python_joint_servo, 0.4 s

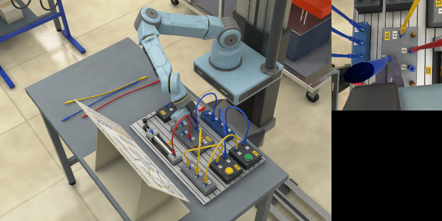R joints 25 66 80 108 -55 46 -52, 492 295 85, -13 63 -76, 98 21 0, 8. Torso joints 456. Base. Camera 1201 1160 1398, -37 -56 -74, -80 60 -5
arm.servo_j([0.444, 1.148, 1.395, 1.879, -0.968, 0.796, -0.905])
arm.gripper.move(0.008)
torso.move(0.456)
base.move(0.000, 0.000, 0.000)

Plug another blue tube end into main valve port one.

arm.servo_j([0.433, 1.159, 1.372, 1.880, -0.978, 0.776, -0.899])
arm.gripper.move(0.000)
